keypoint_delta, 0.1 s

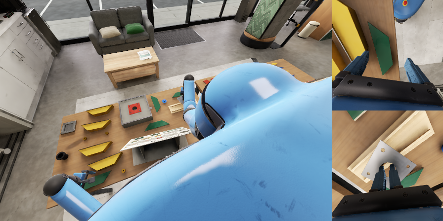R 169 784 636, 0 100 0, -99 0 16, 14. L -446 766 -7, 0 100 0, -1 0 -100, 94. Base. Camera 854, 0 84 54, 100 0 0

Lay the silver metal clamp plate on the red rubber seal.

R444494487505501506495501495 L500500500 B500500500
